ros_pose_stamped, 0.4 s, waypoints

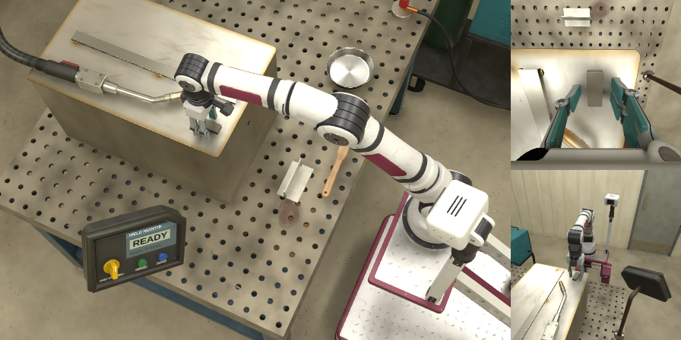R 864 81 376, 0 0 -100, 0 100 0, 50. Camera 304 742 1976, 22 -34 -91, -90 -43 -6
pose: {position: {x: 0.8642, y: 0.0813, z: 0.3765}, orientation: {x: 0.001, y: -1.000, z: -0.002, w: 0.002}}
gripper: {position: 0.0501}

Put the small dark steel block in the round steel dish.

pose: {position: {x: 0.8642, y: 0.0810, z: 0.3768}, orientation: {x: 0.000, y: -1.000, z: 0.000, w: 0.000}}
gripper: {position: 0.0000}
